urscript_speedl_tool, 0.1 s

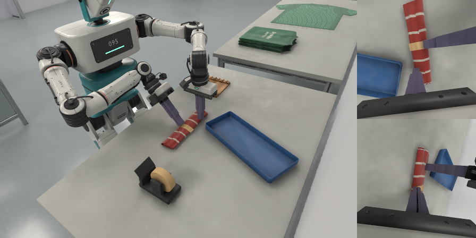R -43 629 751, 53 74 -41, 59 -67 -45, 1. L 46 632 788, 0 100 1, -80 0 60, 0. Base. Camera 659, -5 63 77, 100 8 0

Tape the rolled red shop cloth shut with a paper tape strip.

speedl(in_tool([0.000, 0.000, 0.000, 0.00, 0.00, 0.00]), a=5) # right
rq_move(230) # right
speedl(in_tool([0.000, 0.000, 0.000, 0.00, 0.00, 0.00]), a=5) # left
rq_move(255) # left
set_base([0.000, 0.000, 0.00])
